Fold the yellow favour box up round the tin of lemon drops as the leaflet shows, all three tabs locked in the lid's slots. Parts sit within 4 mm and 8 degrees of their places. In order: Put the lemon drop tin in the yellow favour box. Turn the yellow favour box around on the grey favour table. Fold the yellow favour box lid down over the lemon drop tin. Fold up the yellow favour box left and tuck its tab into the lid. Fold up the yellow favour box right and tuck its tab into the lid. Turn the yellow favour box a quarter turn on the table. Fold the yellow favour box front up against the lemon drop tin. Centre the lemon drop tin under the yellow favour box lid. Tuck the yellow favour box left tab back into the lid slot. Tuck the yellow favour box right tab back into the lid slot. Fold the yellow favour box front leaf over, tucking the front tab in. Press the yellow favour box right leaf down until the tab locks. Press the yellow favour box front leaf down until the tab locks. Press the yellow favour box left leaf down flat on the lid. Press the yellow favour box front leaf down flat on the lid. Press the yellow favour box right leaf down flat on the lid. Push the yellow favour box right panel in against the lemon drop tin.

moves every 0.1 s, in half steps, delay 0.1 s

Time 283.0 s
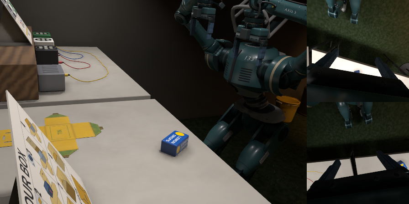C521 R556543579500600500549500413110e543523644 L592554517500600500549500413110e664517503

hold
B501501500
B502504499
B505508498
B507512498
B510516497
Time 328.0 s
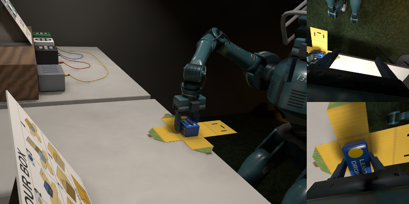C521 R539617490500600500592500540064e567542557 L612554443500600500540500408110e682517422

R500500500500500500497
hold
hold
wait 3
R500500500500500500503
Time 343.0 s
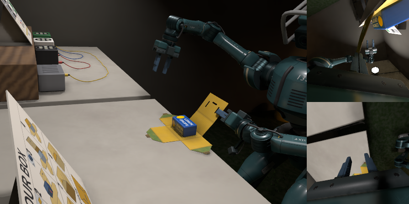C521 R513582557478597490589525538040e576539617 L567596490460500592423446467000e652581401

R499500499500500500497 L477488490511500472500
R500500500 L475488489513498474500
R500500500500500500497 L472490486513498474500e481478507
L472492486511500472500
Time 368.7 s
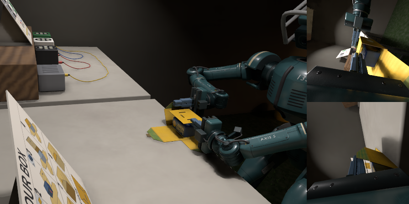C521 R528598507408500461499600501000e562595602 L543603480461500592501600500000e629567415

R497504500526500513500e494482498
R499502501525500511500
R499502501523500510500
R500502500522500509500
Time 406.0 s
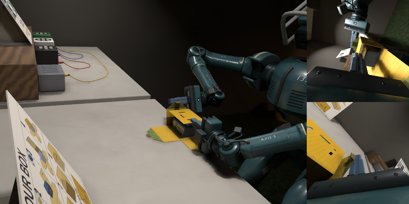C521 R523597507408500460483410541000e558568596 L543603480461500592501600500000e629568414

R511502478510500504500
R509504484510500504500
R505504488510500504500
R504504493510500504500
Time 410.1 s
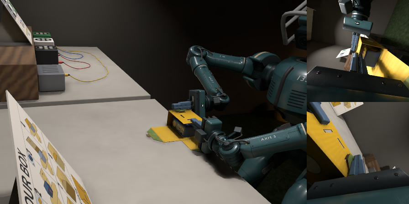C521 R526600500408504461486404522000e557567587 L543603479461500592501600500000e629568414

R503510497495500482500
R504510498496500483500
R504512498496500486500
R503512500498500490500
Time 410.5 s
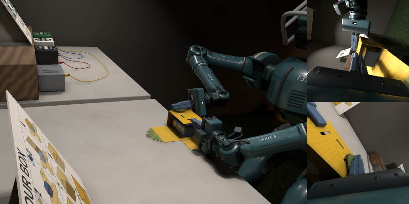C521 R526600500409511461478406525000e557566589 L543603479461500592501600500000e629568414

R501512499
hold
R503512497
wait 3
R503512497503498497500
R503512497506498500500
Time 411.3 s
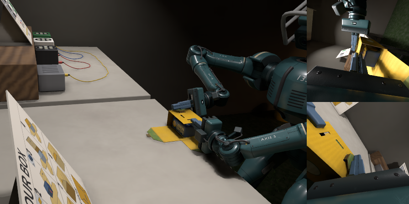C521 R526600500409513461476407526000e557566589 L543603479461500592501600500000e629568414

R503508497511498502500
R503506497516498506500
R503502497522496509500
R501500496526494513500
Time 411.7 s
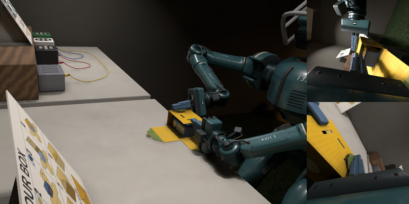C521 R526600500409513461479404518000e557565589 L543603479461500592501600500000e629568414

R501500496529494515500
R501498496529496515500
R501498496529496515500
R501498496529496515500
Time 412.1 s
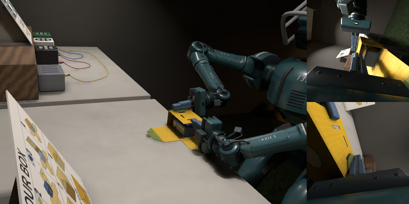C521 R527600499409511461489401497000e557561586 L543603479461500592501600500000e629568414

R501500496528498514500
R503500497525498511500
R503502497520498507500
R500504497514498505500
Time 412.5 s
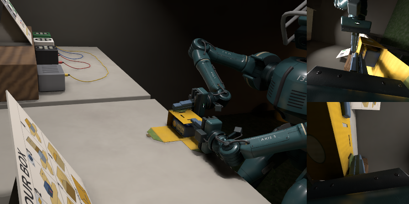C521 R527599499408510461499403477000e558557583 L543603479461500592501600500000e629568414

R500504497509498502500
R501504499506500502500
R501506499
hold
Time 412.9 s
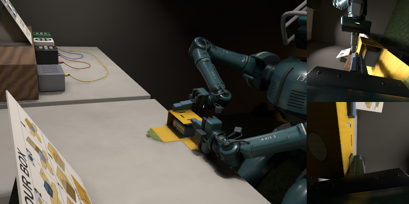C521 R527599499408510461501404472000e558556582 L543603479461500592501600500000e629568414

R500506500501498499500
hold
hold
hold
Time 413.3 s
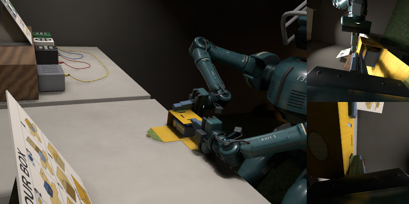C521 R527600498409510461501404472000e558556582 L543603479461500592501600500000e629568414

hold
R500506500
R500508500
hold
R501508501
R500508500
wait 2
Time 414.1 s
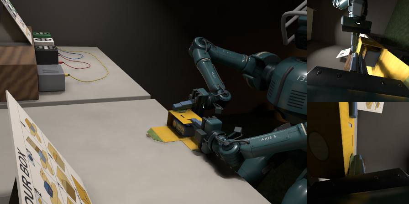C521 R527600498409510461501404472000e558556582 L543603479461500592501600500000e629568414

R500508500499500499500
R500506500
R500504500497500497500
R500502500494500498500
R500500500493502496500
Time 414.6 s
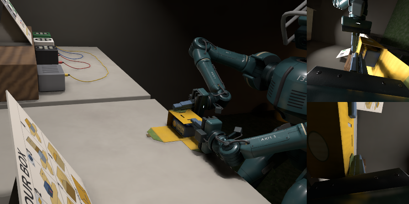C521 R527600498409510461501404473000e558556582 L543603479461500592501600500000e629568414

R500498500491502498500
R500496500491500498500
R499496501493500499500
R499496501496500499500
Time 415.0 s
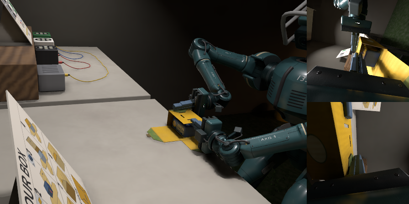C521 R527599499409509461499402479000e558557583 L543603479461500592501600500000e629568414

R500498500
hold
hold
R500498500497502497500
R500498500493502493514
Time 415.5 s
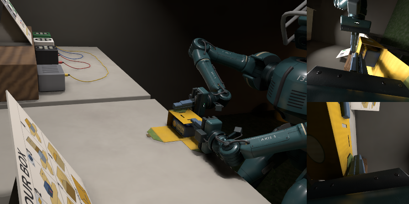C521 R527599499409509461499402480000e558557583 L543603479461500592501600500000e629568414

R499496501487504488506
R499496504481506483506
R499494504477508477500
R499494501474508475504
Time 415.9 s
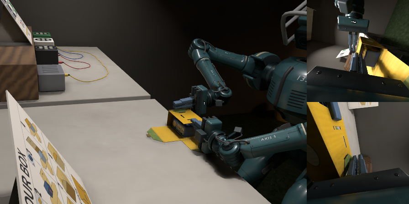C521 R527598499408514463488401491005e558558585 L543603479461500592501600500000e629568414

R500494500472508475500
R500494500470508473504
R500494500471510472500
R500494500473510473500
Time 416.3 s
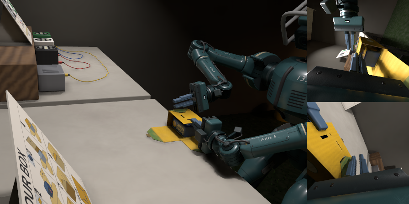C521 R527596499410524464470405512011e558560588 L543603479461500592501600500000e629568414

R500494500473508473500
R501494501472508475505e501502514
R503496500473510473500
R504496498473512473505
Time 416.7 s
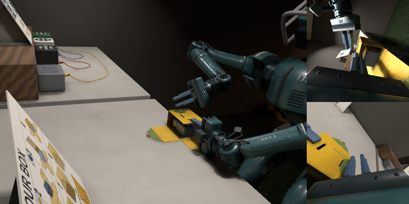C521 R527595499413534464454417533016e558561590 L543603479461500592501600500000e629568414

R503498500476516473500
R501496501477520474505
R501496501479522476500
R502496504480522474505
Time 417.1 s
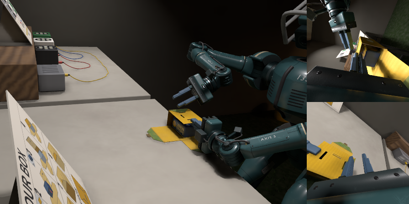C521 R528594499417545469445437555026e558562590 L543603479461500592501600500000e629567414

R503498503480522474500
R503498503480522474504
R503498503480522474500
R503496503477522474505
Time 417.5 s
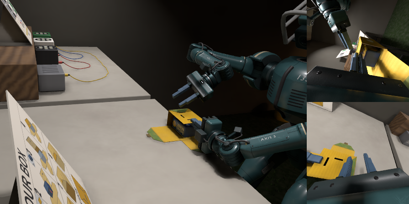C521 R529593500421555474445454569035e557563588 L543603479461500592501600500000e629567414

R503498500477522474500
R503498500480522474505
R503498500480522474500
R501498501480522474505
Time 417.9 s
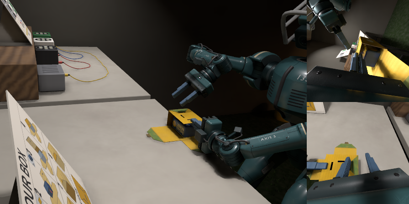C521 R529593500428565476451476583045e557564587 L543603479461500592501600500000e629567414

R503500500480522474500
R504502498480522474505
R505502497480522474500
R506502500480522474505
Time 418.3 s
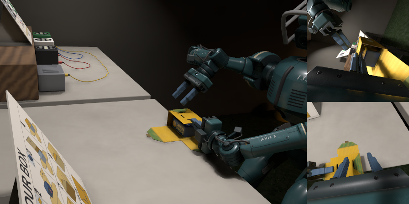C521 R530593500439576477464500593055e557566586 L543603479461500592501600500000e629567414

R504502501483526477500
R501502501487530478506
R503502500492532479500
R503502500492532479506
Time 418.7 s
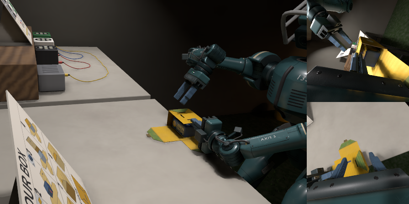C521 R531593500446582479482513598066e556567585 L543603479461500592501600500000e629567414

R504502501492534479500
R503502503493534481506
R503504500493534481500
R504504498492534479506e500496482
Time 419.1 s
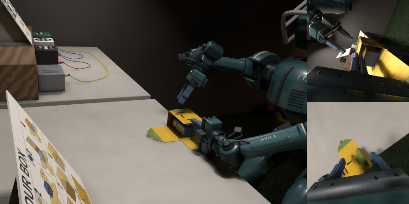C521 R532593500456589487512520597078e556568579 L543603479461500592501600500000e629567414

R505504497492532479500
R504502498493532481506
R504504498493532481500e500498484
R503504497492534479506e502484491
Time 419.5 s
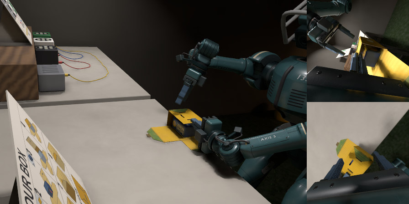C521 R533594500467594492537521590090e556567575 L543603479461500592501600500000e629567414

R504504498492534479500
R504502498492534479505
R504504498493532481500e501496490
R503504497496534480503e504482493
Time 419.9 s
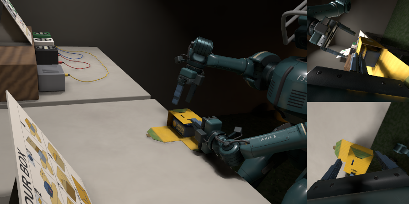C521 R534595500478597492558519579101e557566574 L543603479461500592501600500000e629567414

R501506499499534483500
R500508500500536484503
R503512500503536484500
R501512499503536484500e502494483
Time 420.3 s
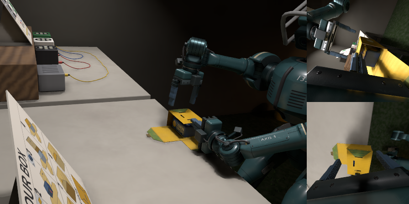C521 R534596500490599497580510559107e557564571 L543603479461500592501600500000e629568414

R501514499502532486500
R500512500502526489503
R501508501502518491500
R500502500501512496500
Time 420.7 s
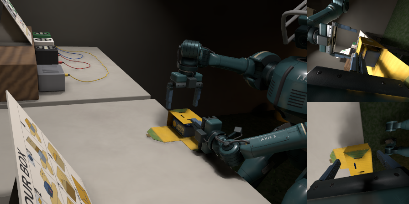C521 R534599500498600500590502543110e557564569 L543603479461500592501600500000e629567414

R499502501500506497500
hold
hold
hold
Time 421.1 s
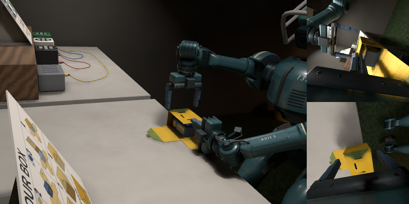C521 R534599500500600500592500540110e557564568 L543603479461500592501600500000e629567414

R500502500
R500506500
R499512501
R497516500500500500497
R499520499500500500508
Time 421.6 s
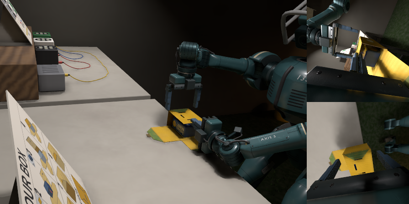C521 R534601500500600500592500540110e557565569 L543603479461500592501600500000e629567414

R499522499500500500497
R500522500
R500518500
R500512500500500500497
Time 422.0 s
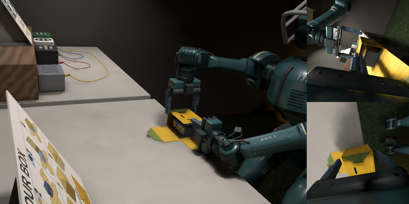C521 R534605500500600500592500540105e557567569 L543603479461500592501600500000e629567414

R499508499
hold
hold
R501500499500500500497
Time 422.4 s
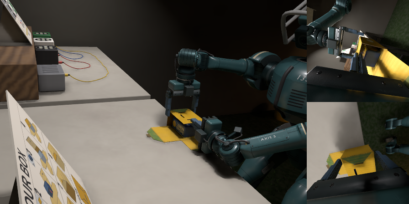C521 R534606500500600500592500540102e557568569 L543603479461500592501600500000e629567414

R501500499500500500496
R500500500500500500497
hold
R500500500500500500497
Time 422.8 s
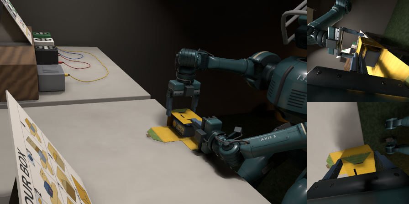C521 R534606500500600500592500540096e557568569 L543603479461500592501600500000e629567414

hold
R500502500500500500497
hold
R500500500500500500497
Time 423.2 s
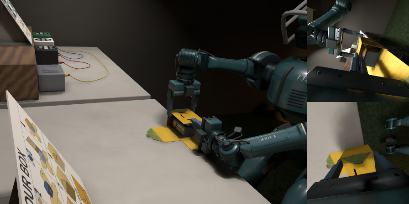C521 R534606500500600500592501540090e557568569 L543603479461500592501600500000e629567414

R499500499
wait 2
R500500500 L500502500499500501514
L500502500499500501509
hold
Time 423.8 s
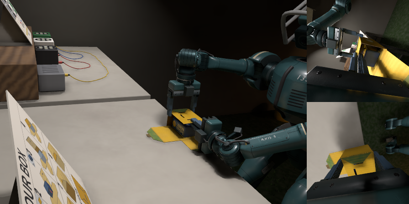C521 R534606500500600500592500540089e557568569 L543604479460500592501600500008e629567414

hold
hold
L501498496
L502498491
L505500488
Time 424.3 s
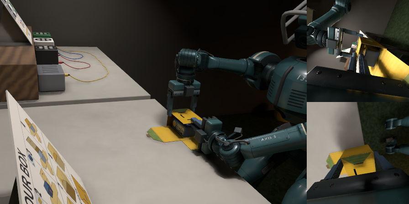C521 R534606499500600500592500540089e557568569 L543603479460500592500600500008e629567414

L506500487
L508498485
L507498483500500500503
L510498477
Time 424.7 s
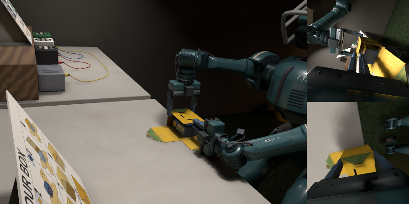C521 R534606500500600500592500540089e557568569 L544603476460500592500600500009e631567413

L514492472501500499509
L521484468
L523478465500500500510
L525472466500498500500
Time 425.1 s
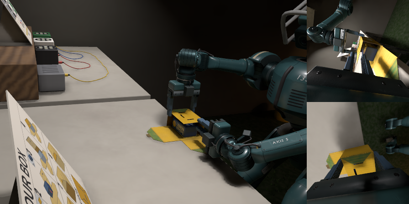C521 R534606500500600500592501540089e557568569 L548601470460500592501600500025e634566411

L522468469500496500508e541488478
Re500492500 L521468473
L517474478500498500500
L512480487
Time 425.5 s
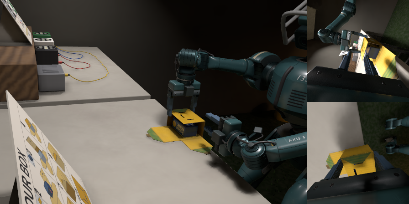C521 R534606499500600500592500540089e557568569 L552595464458500591501600500037e642563406

L507492493500498500500
hold
L500498500500500500505
hold
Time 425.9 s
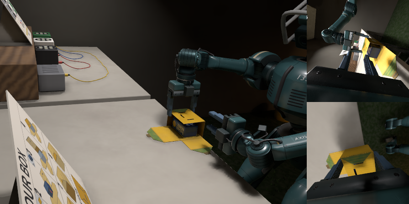C521 R534606499500600500592501540089e557567569 L554593462457500590501600500037e645561405

hold
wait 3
L499502499497498503500
L497502500495496509503
L496502502491494513500
